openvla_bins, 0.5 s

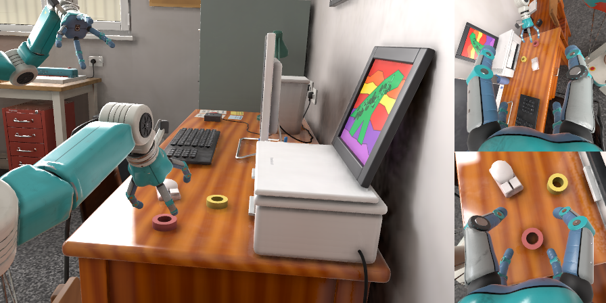R -134 82 804, 15 60 79, 48 65 -59, 95, tips 0 -54 123, 54 0 124, 0 55 124, -54 0 124. L -391 -297 1068, 51 73 -46, -78 16 -60, 126, tips 0 73 123, 73 0 123, 0 -73 123, -73 0 123. Camera 384, 4 -96 -28

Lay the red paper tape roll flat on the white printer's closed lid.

132 127 130 128 130 129 194 128 128 128 128 128 128 128 128 128 128 128 128 128 128 128 128 128 128 255 128 128 128 128 128 128 128 128 128 128 128 128
